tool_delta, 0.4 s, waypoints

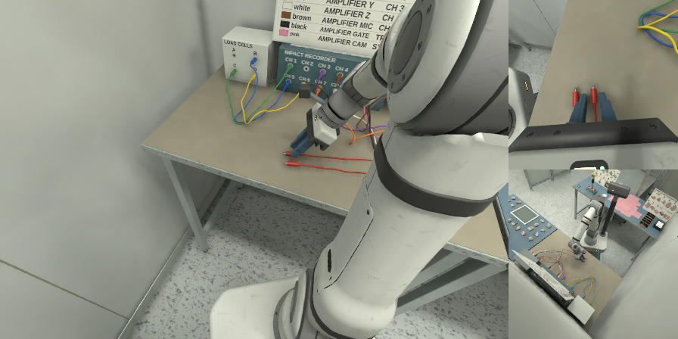R 110 447 458, -50 86 6, 11 -1 99, 22. Base. Head -10 49. Camera 475, 0 76 65, 100 0 0

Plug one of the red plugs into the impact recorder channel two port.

R496500514499500501500 B499500500 E501500
